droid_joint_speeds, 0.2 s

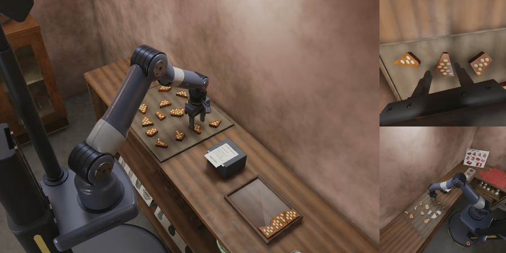R joints -21 57 69 0 54 96, 567 195 51, 0 0 -100, -96 -27 0, 55. Torso joints 497. Base. Camera -22 -787 1130, 35 63 -69, 87 -49 0

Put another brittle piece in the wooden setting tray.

[0.00, 0.02, 0.01, 0.00, -0.03, 0.00, 0.50, 0.000, 0.000, 0.000, 0.00]
